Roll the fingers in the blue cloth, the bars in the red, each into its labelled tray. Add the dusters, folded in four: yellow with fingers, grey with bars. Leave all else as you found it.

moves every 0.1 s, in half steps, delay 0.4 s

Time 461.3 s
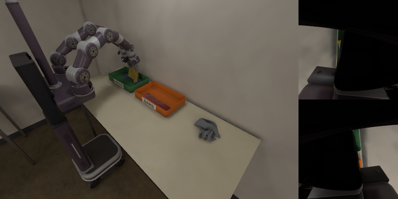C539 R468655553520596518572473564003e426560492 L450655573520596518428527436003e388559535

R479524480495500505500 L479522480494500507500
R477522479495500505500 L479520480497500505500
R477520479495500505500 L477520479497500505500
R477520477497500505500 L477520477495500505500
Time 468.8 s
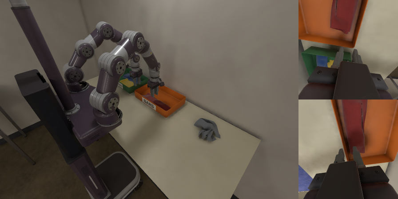C539 R509660459500600500572500569030e480551423 L473661498500600500428500431030e433550476

B499428500
B499431500
B498435501
B498438501
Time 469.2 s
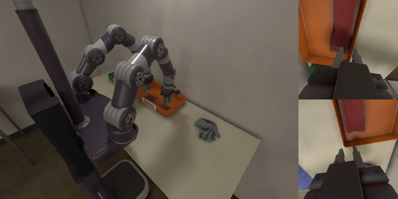C539 R533660433500600500572500569030e507551394 L497661472500600500428500431030e460550447

B499443500
B499447500
B499452501
B499457501
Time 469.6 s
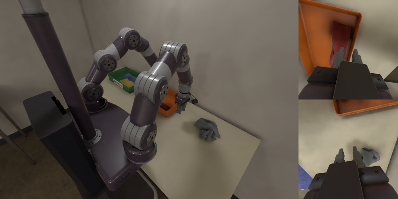C539 R550660415500600500572500570030e521551378 L514661454500600500428500430030e474550431

B499463500
B499470500
B499477500
B499482500
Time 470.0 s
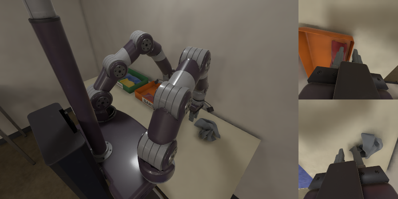C539 R564660399500600500572500570030e537551362 L529661438500600500428500430030e489550415

B500489500
B500495500
hold
hold
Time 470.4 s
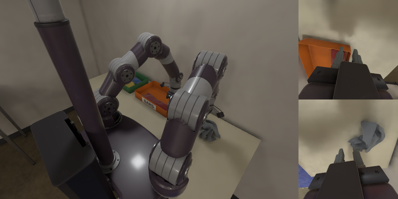C539 R572660390500600500572500570030e545551352 L537661429500600500428500430030e498550405

hold
hold
hold
hold
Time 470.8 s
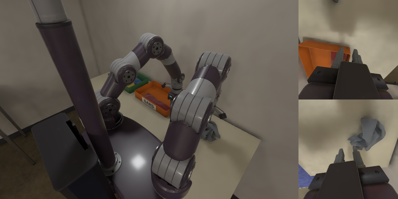C539 R574660389500600500572500570030e548551350 L538661428500600500428500430030e500550403

hold
hold
hold
hold
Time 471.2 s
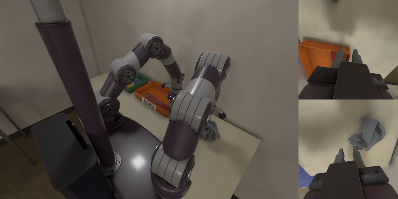C539 R574660389500600500572500570030e548551350 L538661428500600500428500430030e500550403

R521498485 L502498486500484500500
R543498470 L505500472500470500503
R555500463 L509500467500464500500
R555504465 L509500467500464500495
R552504468 L508500469500462500500
R548504469 L508502469500462500500
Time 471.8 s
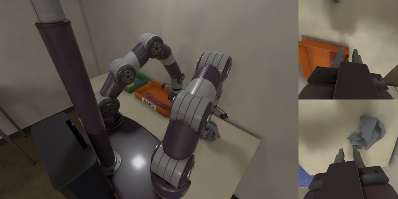C539 R578660386500600500572500570030e550551348 L539661426500600500436500423033e501550402

R543502470 L513502468500464500500
R538502473 L515500469500464500500
R535500476 L517502469500464500500
R532500480501502498504 L518504470500464500503
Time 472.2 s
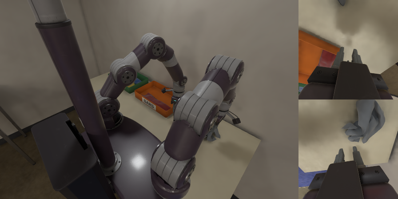C539 R589661380499600500572501570030e556553345 L541661419500600500459500409028e503549398

R530502481 L520504470500464500500
R527506483 L520504470498462499500
R525506484 L522504471498462499495
R525504486 L524504471501462498494
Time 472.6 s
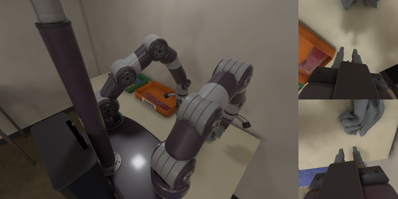C539 R596662375500600500572500570033e560554343 L544662414500600500481500402028e504550395

R522504487 L527504470501462498500
R520504487 L529504469500462500500
R518504488 L532504467500462500500
R515506490 L534506466501462498500
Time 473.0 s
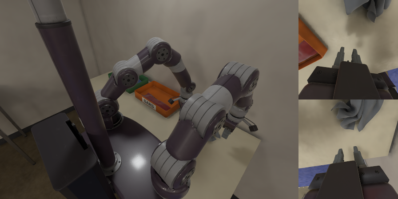C539 R603663372500600500572500569034e564556341 L549663408499600500509500400025e508552392

R513508491 L534510468499462498500
R510506492 L533512470498462499500
R505502495 L533514470500460500500
L533514471501462498503
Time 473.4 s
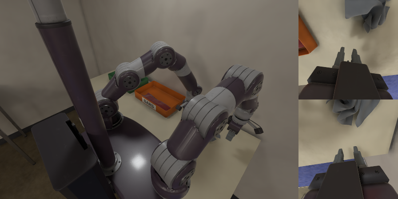C539 R608665369500600500572500569034e567559340 L557665400499600501540501408025e512556387

L530514475501462498500
L527516478499464498496
L528526481499468498500
L529534485501476498500
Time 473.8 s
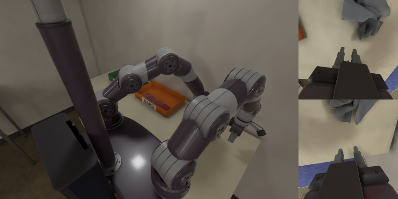C539 R610666368500600500572500569034e568560339 L564667394499600500561501421025e516560384

L525534490500480500500
L518530495500482500500
L509518498501488498500
hold
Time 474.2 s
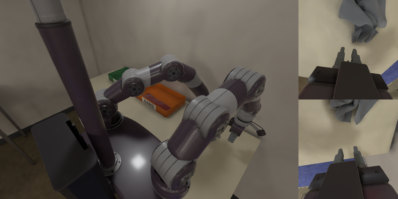C539 R609666368500600500572500569034e568560339 L571673390499600500580501440025e521568381

hold
hold
L498498499
hold
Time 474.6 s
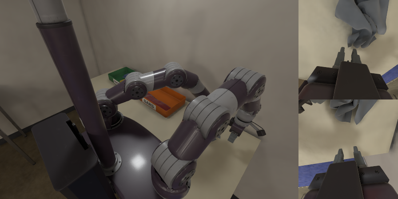C539 R609666368500600500572500569034e568560339 L574678389499600500585501447025e523573381

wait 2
L496514501498498499503
L496530501498494499500
L498536501500492500495
L498532501
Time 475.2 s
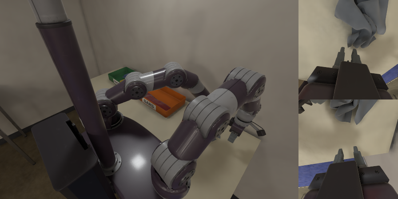C539 R609666368500600500572500569034e568560339 L574678389500600500585500447025e523573381

L496526499501496498500
L496524499
L496518499
L498514501
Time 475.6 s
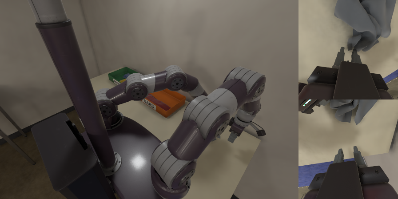C539 R609666368500600500572500569034e568560339 L574684389499600500587500450022e525577381

hold
hold
L496498499
hold
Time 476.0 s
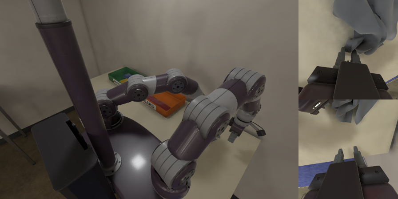C539 R609666368500600500572500569034e568560339 L574688389500600500588500452022e526581381

hold
hold
L498498499500500500492
hold
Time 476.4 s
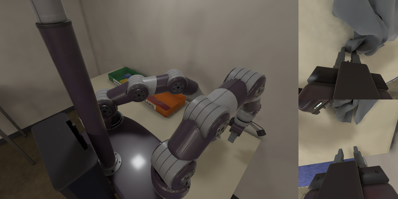C539 R609666368500600500572500569034e568560339 L574689389500600500588500452022e526582381

hold
hold
L498498501500500500495
hold
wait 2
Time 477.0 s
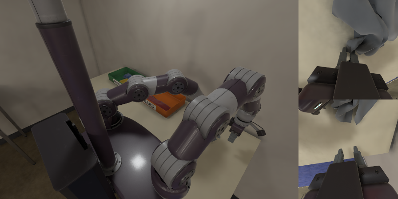C539 R609666368500600500572500569034e568560339 L574689389500600500588500452014e526582381

L496498499500500500497
L496496499
L498496499500500500504
L498498499
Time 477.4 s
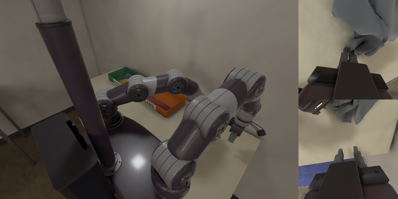C539 R609666368500600500572500569034e568560339 L574689389500600500588500452009e526582381

hold
hold
L496498499500500500495
hold
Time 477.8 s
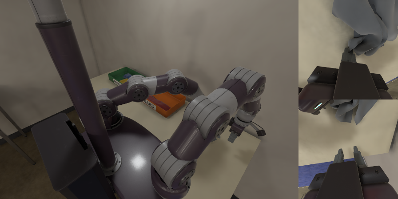C539 R609666368500600500572500569034e568560339 L574689389500600500588500452003e526582381

hold
L498498501
L496494501
L492490498
L489488495
